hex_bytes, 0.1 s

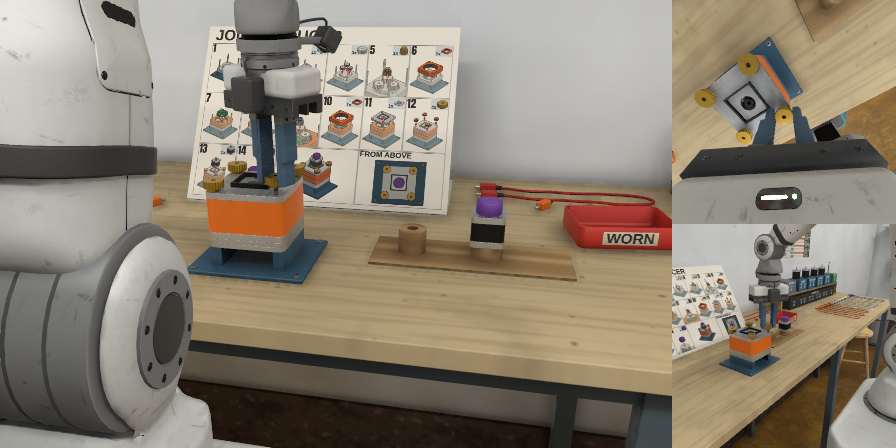R -72 206 717, 1 100 0, 75 0 -66, 23. Base. Camera 334, 0 35 94, 100 1 0

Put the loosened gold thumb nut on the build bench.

7FA7F57E4800800800D4F800800800
